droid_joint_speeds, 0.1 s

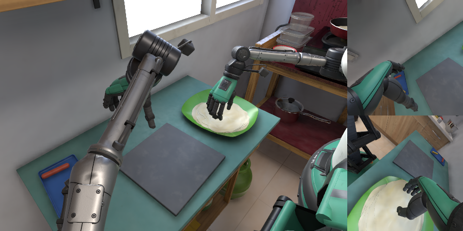R joints 70 62 -64 106 99 -77 -52, 452 -211 70, 0 -18 -98, 0 98 -18, 48, tips 15 16 124, 21 79 125, 4 80 125, -13 79 122, -28 81 109. L joints 111 55 -83 116 72 -85 61, 508 158 258, 0 0 -100, -100 0 0, 96, tips 15 12 123, 21 -106 124, 4 -106 125, -13 -107 122, -28 -104 102. Torso joints 230. Base. Camera 150 411 611, 51 -57 -65, -74 -67 0

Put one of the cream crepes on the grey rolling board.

[0.09, -0.27, -0.05, 0.05, -0.20, -0.08, 0.35, 0.51, 0.010, 0.027, -0.002, 0.000, -0.010, 0.000, 0.000, 0.000, 0.000, 0.000, -0.029, 0.000, 0.000, -0.027, 0.000, 0.00, 0.00, 0.00, 0.00, 0.00, 0.00, 0.00, 0.00, 0.000, 0.000, 0.000, 0.000, 0.000, 0.000, 0.000, 0.000, 0.000, 0.000, 0.000, 0.000, 0.000, 0.000, 0.000, 0.000, 0.000, 0.000, 0.00]
